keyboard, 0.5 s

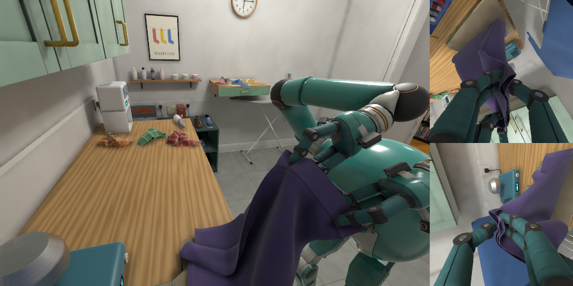R 163 191 312, -86 45 -24, 45 89 8, 0, tips 0 -11 145, 12 4 147, -12 4 146. L 232 263 249, -85 52 -7, -23 -49 -84, 0, tips 0 11 146, 12 -5 148, -12 -4 146. Base. Camera 1433, 1 44 90, 100 -3 0

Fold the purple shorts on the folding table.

R> a10 r30 s2 k2 j3 L> a13 r40 s19 k12 e2 j1
